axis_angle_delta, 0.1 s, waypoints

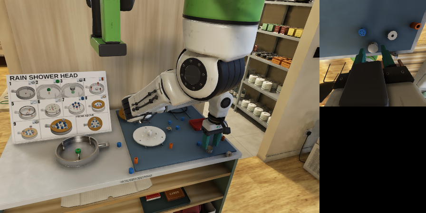R 549 -269 898, 0 0 -100, -2 -100 0, 48. Base. Camera -5 287 1463, 78 -41 -47, -43 -90 7

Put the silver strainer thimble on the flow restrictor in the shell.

position: 0.0 -0.2 -2.1; rotation: -0.88 0.41 0.25 0.3
base: -0.1 0.0 0.0
